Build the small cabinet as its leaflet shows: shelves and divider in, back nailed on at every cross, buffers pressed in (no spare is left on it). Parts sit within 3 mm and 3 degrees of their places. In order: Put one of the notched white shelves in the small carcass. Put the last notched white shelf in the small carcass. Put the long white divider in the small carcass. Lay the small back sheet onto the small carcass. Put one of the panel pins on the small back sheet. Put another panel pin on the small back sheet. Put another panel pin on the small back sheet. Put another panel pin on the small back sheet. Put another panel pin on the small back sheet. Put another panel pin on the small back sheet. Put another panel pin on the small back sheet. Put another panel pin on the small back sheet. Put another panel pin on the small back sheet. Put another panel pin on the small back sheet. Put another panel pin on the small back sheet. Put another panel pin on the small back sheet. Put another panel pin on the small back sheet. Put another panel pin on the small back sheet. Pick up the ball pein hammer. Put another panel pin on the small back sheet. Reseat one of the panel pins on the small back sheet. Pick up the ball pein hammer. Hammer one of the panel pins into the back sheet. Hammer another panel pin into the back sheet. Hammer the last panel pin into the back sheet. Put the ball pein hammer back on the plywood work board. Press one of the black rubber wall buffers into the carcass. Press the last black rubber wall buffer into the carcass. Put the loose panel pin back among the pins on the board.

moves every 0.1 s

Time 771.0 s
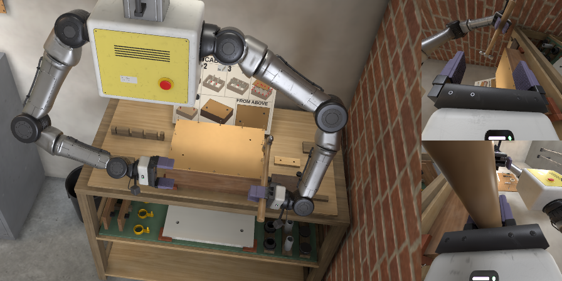C547 R547809483401493512503404473030e604738508 L483798489599501488499600499094e362777520

R500558485480500488500
R504466482516500502500
R505397494539500513500
R504379521547503516500
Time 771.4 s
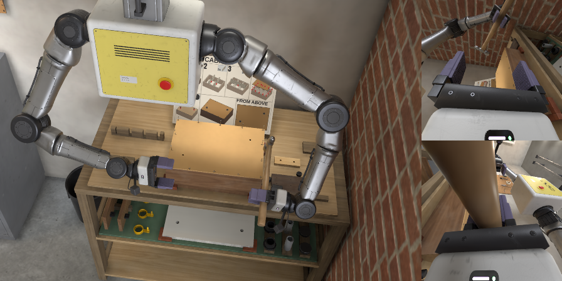C547 R548799478401489511505410456030e604736506 L483798489599501488499600499094e362777520

R500400537542506514500
R499444527524504509500
R499480508
hold
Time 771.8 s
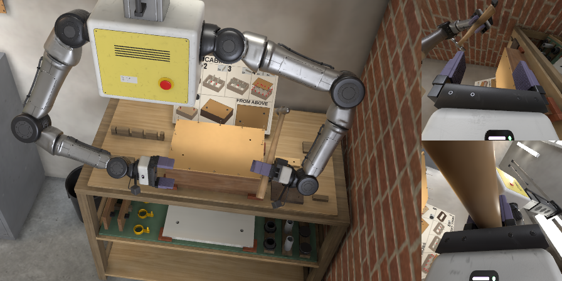C547 R548779487404476511511427433030e612718514 L483798490599501488499600499094e362777520

R500499500
R500517499495499497500
R500561492477496490500
R498600485460494485500
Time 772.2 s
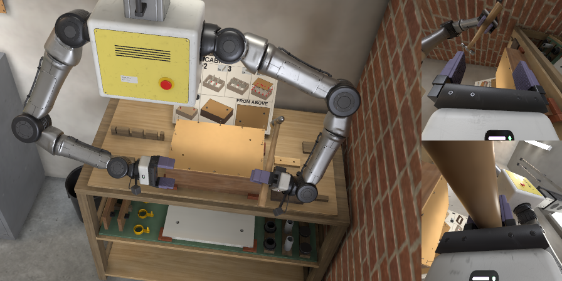C547 R548794485402485512508412453030e610724511 L484798490599501488499600500094e362777520

R496616483454496482500
R496605483459499482500e461567486
R500524482494500493500
R505433484526499508500
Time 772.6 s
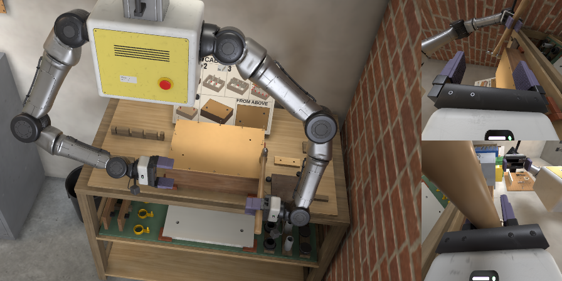C547 R546823479401503513495401485034e597747505 L483798490599501488499600500094e362777520

R508382506544501515500
R506380533548505517500
R501418536534505512500
R499463518
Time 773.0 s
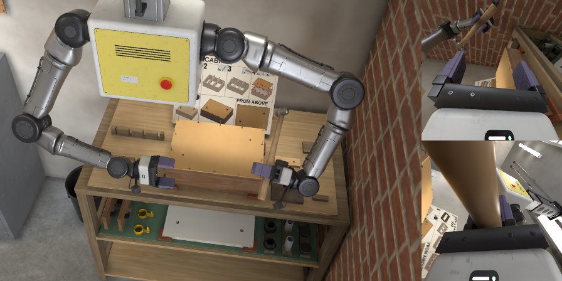C547 R548781486403478510510425434030e612719514 L484798490599501488499600500094e362777520

R499491502503501502500
R500498499
R501502500501500499500
R500538496487497493500
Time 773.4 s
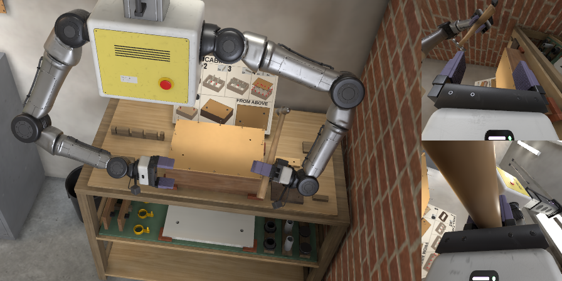C547 R548780487403477511511425435030e612719514 L484798490599501488499600500094e362777520

R498583488468494487500
R496612484455495483500
R495616484454498481500
R498571484
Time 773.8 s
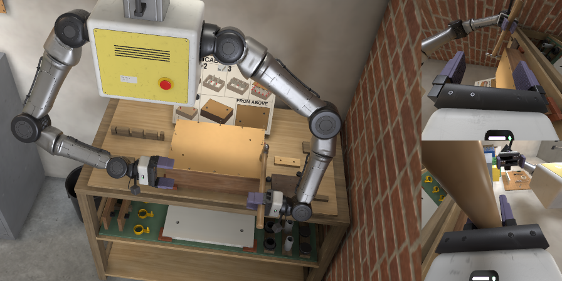C547 R547823481401504512495401488035e600743506 L483798490599501488499600500094e362777520

R502476482514500501500
R506402492536500513500
R507377520546503517500
R504397539542505515500
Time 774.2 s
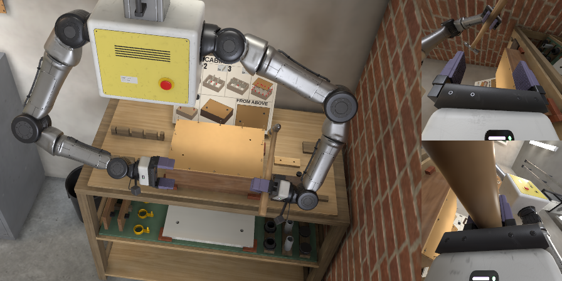C547 R548788483402483511508418443030e608728508 L484798489599501488499600499094e362777520

R500442530524504509500
R499479510508502504500
hold
R500499499502500500500
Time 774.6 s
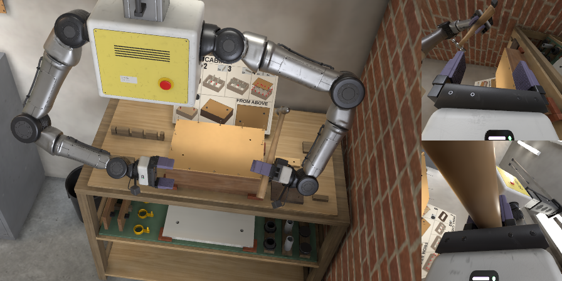C547 R548779487404476511511426434030e612718514 L483798489599501488499600499094e362777520

R501517498495498497500
R501560490477495490500
R499599483460495484500
R496615482454497482500e464572479
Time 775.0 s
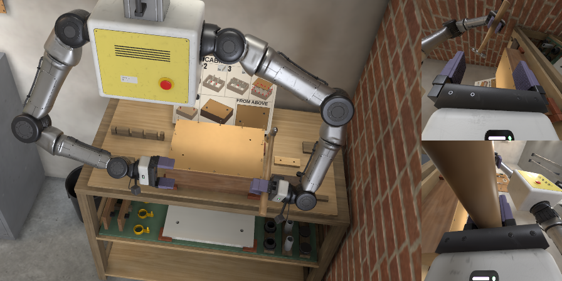C547 R548806483401493512503404471030e607731508 L483798490599501488499600499094e362777520

R496605484459499482500
R500525483494499493500
R504432482527499508500
R509383504543501515500
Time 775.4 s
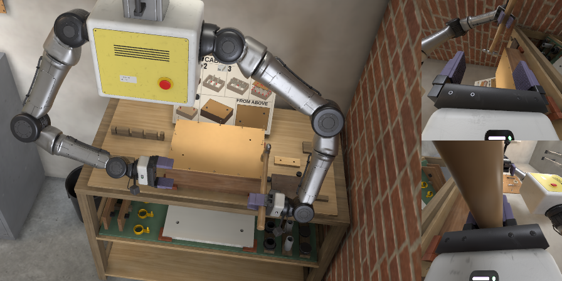C547 R548806476401493511502406466030e601739504 L483798490599501488499600499094e362777520

R507382535546505516500
R503417541534505512500
R500460522517503507500
hold
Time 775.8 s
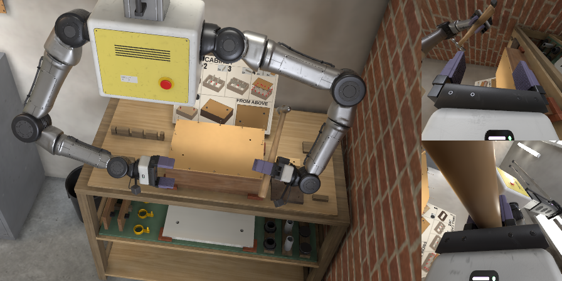C547 R549778488403476511511426433030e612717515 L483798490599501488499600500094e362777520

R500499499
R500501500
R499534496488497494500
R496580487469494487500
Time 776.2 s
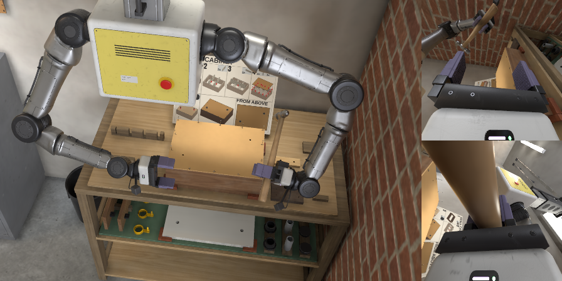C547 R549787486402481512509417445030e611720513 L484798490599501488499600500094e362777520

R493611483456495483500
R492616483454498481500
R496578483471499486500
R501486479510499499500
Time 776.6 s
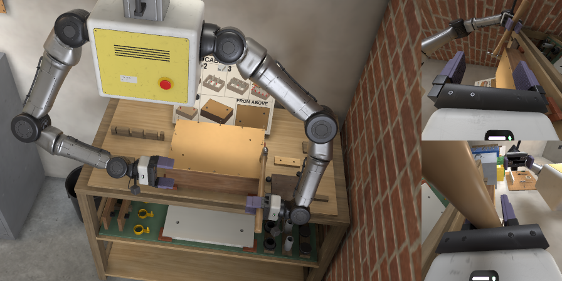C547 R546824480401505512494401487034e597746504 L483798490599501488499600500094e362777520

R506408487533500512500
R508378517544503517500
R506392543543505515500
R501435536526504510500
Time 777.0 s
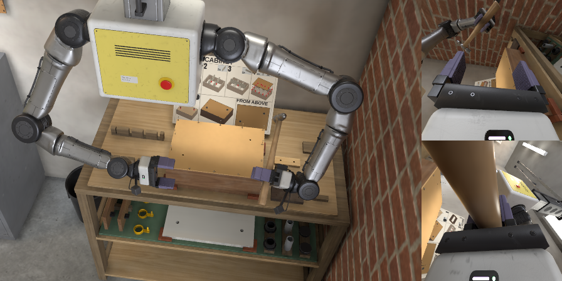C547 R548781487403479510509424436030e611721512 L484798490599501488499600500094e362777520

R499474514510502505500
R499495499
hold
R501510499498499497500
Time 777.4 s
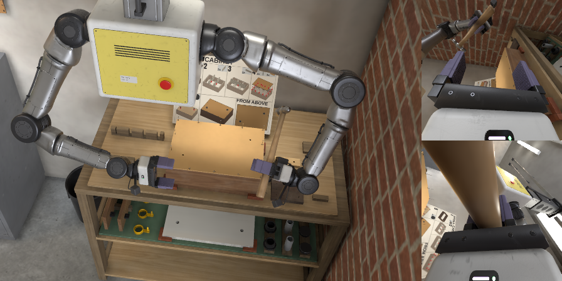C547 R548778488404476511511425435030e612717514 L483798490599501488499600500094e362777520

R498551491480496491500
R495593482463494486500e476558477
R493612480456496483500
R495612483458498482500
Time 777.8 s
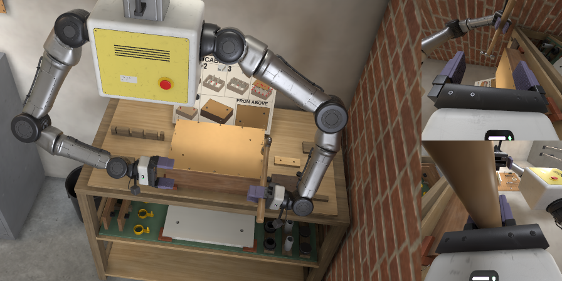C547 R546815482401498512500401485030e603737507 L483798490599501488499600499094e362777520

R500557483481500489500
R504464481517500503500
R508397495539500513500
R510380527545503516500
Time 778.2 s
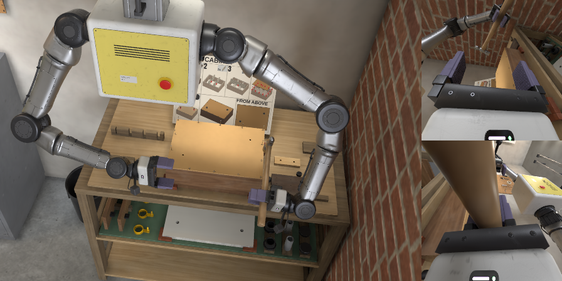C547 R548799478401490511505409458030e604735505 L483798489599501488499600499094e362777520

R506399547540505514500
R501441535524504510500
R500478512
hold
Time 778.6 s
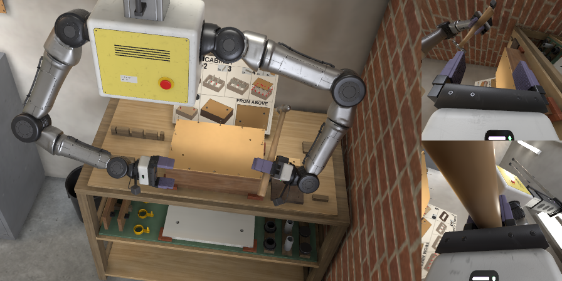C547 R549778489404475511512425435030e612717514 L483798490599501488499600499094e362777520

R500499500502500499500
hold
hold
R498546491482497492500
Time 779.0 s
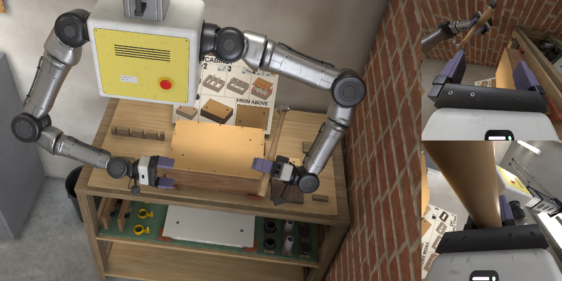C547 R549779489403476511511424436030e612717515 L483798490599501488499600500094e362777520

R496594484462494485500
R492618480452496483500
R492617480455498481500
R497553479482500490500
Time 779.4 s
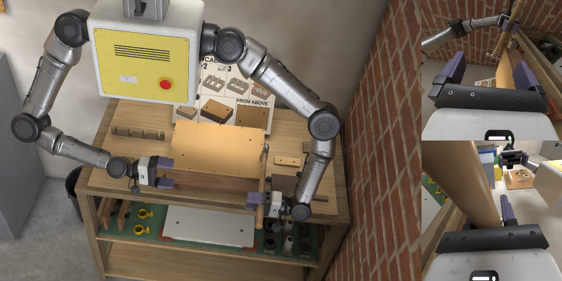C547 R546824482401505512494400493037e599743504 L483798490599501488499600500094e362777520

R503457477519499504500
R508393496540500514500
R508382531545504516500
R504404549539506514500
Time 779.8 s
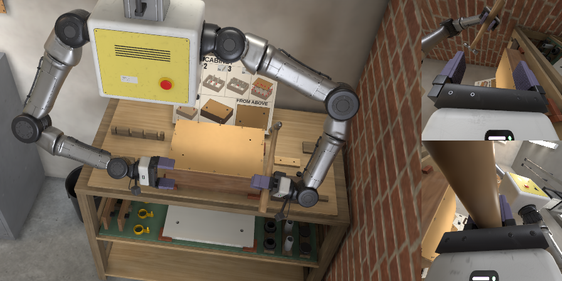C547 R548786485402483511508417445030e609725508 L484798489599501488499600499094e362777520

R500446534523503509500
R499481510
R499497500501501501500
hold
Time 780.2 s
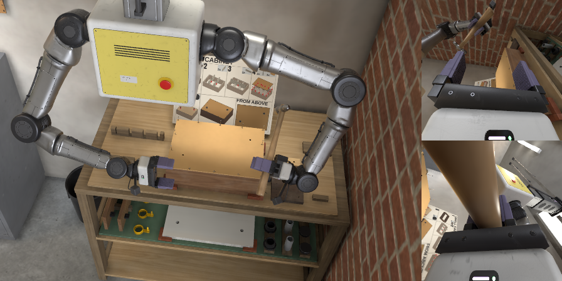C547 R548778490404476511512424436030e612716514 L483798489599501488499600499094e362777520

R501499501
L503500503
L508500510
L516500520
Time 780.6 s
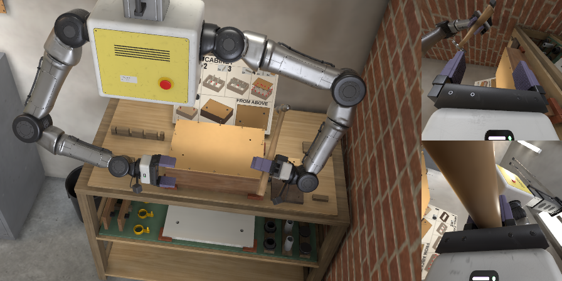C547 R548778490404476511512424436030e612716514 L485798492599501488499600499094e363777521

L524500530500501500500
L528499535
L529499538500501500500
L529500538500501500500
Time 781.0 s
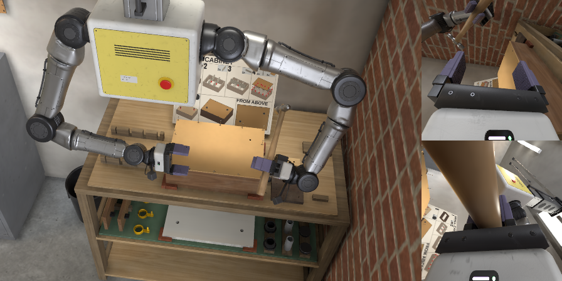C547 R548778490404476511512424436030e612716514 L497798506599501487499600499094e371783528

L530500537500502500500
L531500538
L531500538500501500500
L530500538500501500500
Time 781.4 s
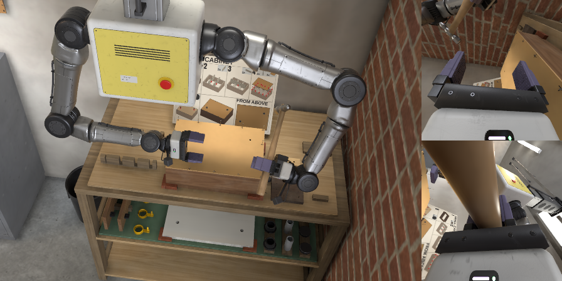C547 R548778490404476511512424436030e612716514 L509798521599501485499600499094e382789540

L530499538
L527499535500501500500
L521500527500501500500
L513500517
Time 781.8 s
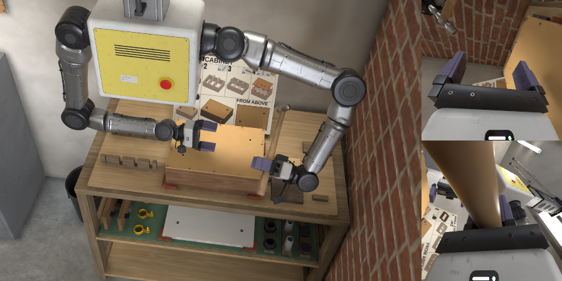C547 R548778490404476511512424436030e612716514 L519798533599501483499600499094e392791553

L506500507
hold
hold
hold
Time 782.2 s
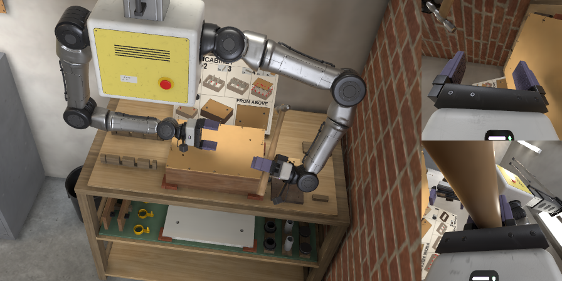C547 R548778490404476511512424436030e612716514 L520798535599501483499600499094e394791554

R499548490483497492500
R497596480465494485500e476560474
R493621476454496482500
R494617481455498481500
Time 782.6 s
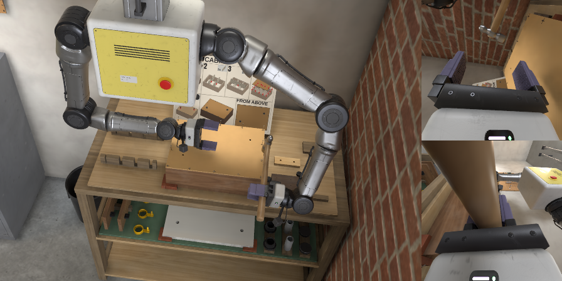C547 R547808484401494512503403475030e604736507 L520798535599501483499600499094e394791554

R500554482481499489500
R505459480520499503500
R507395497541501514500
R507383529546504517500
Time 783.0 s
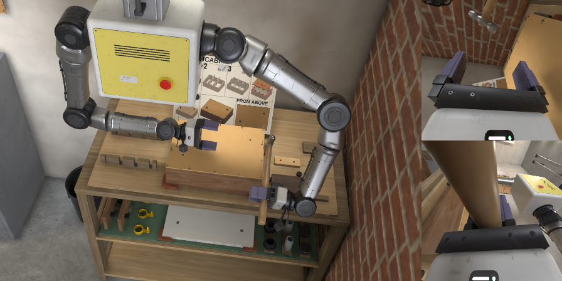C547 R548797480401489512505410457030e604733505 L520798535599501483499600499094e394791554

R503405547539505514500
R500447532522503508500 L499500503
R499481510
hold
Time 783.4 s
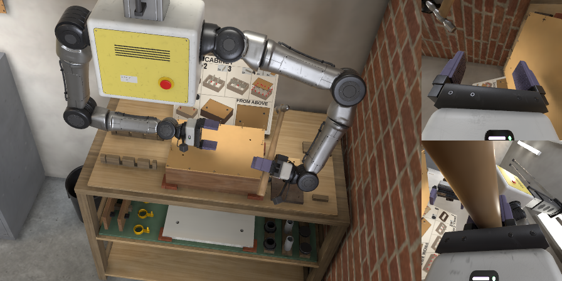C547 R548778490403476511511425435030e612716515 L520798535599501483499600499094e394791554

hold
R499547492483497492500
R498593482463494485500
R494618476452496483500
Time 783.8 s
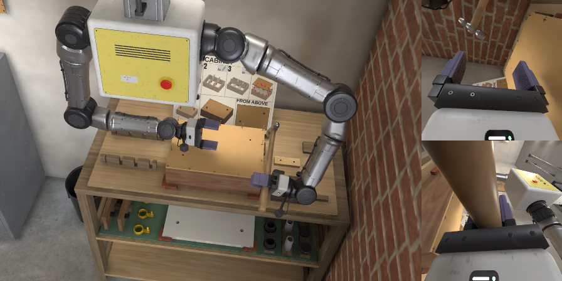C547 R548796487402487512507409459030e608727509 L521798535599501483499600499094e394791554

R494616478454499481500
R498553479482500490500
R502459477520499503500
R507395495541500513500
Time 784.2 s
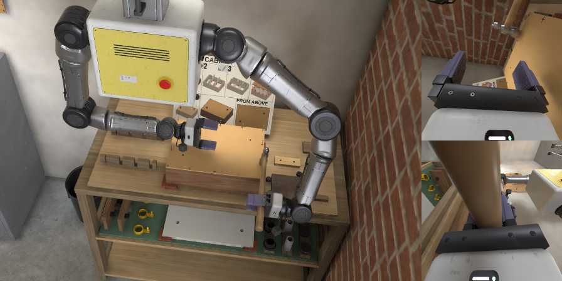C547 R547810477401496511501404474031e600740502 L520798535599501483499600499094e394791554

R509382531546504516500
R506404551539505514500
R502445535522503509500
hold
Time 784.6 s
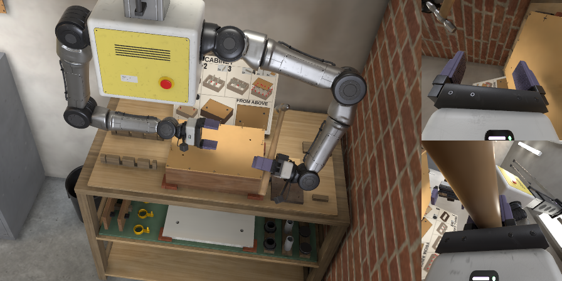C547 R549778491403477510511424435030e613716515 L521798536599501484499600500094e394791554

R500498499501501501500
hold
R500500502503500499500
R499517497495499497500
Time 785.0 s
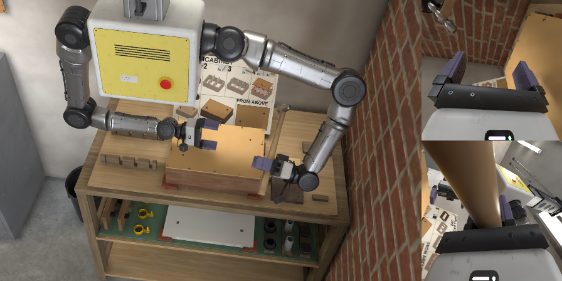C547 R549778491404476511512424436030e612716514 L520798535599501484499600499094e394791554

R497560487476496490500
R495599479460494484500e475561474
R493615476454496482500
R494605478459499483500
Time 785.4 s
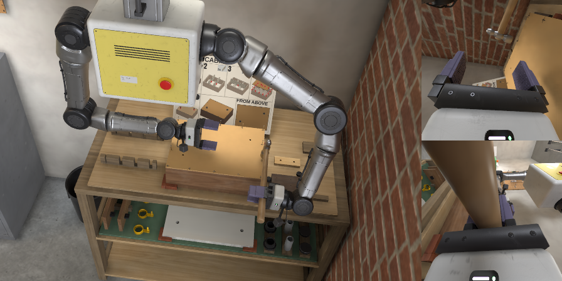C547 R547812484401497512501401483030e603737506 L520798535599501483499600499094e394792554

R499523477494500494500
R505434479525499508500
R510384506541501515500
R509383543544505516500
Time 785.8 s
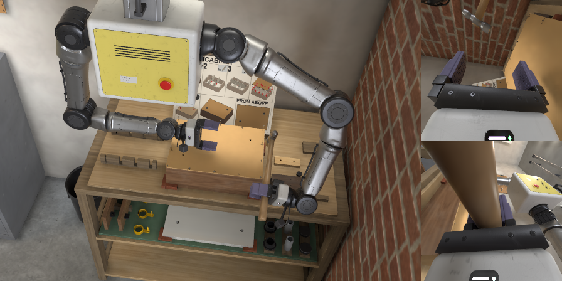C547 R548793481402487512506411455030e606730505 L521798535599501483499600499094e394792554

R505416550534505513500
R501459528517503508500
hold
hold
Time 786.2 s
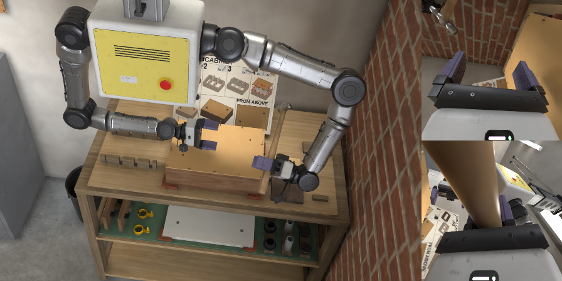C547 R549778491404475512513423438030e613716515 L520798535599501483499600499094e394792554

hold
hold
R501498500
R501498500
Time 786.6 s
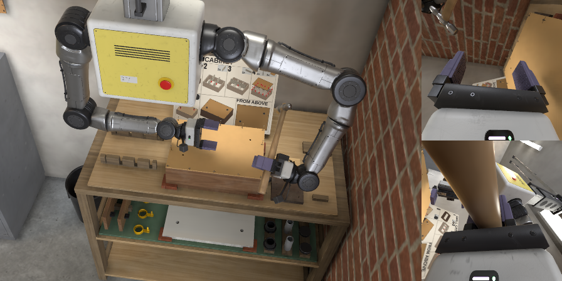C547 R549778491404475512513423438030e613716515 L520798535599501483499600499094e394792554

hold
R501499501503500498500
hold
R500500500
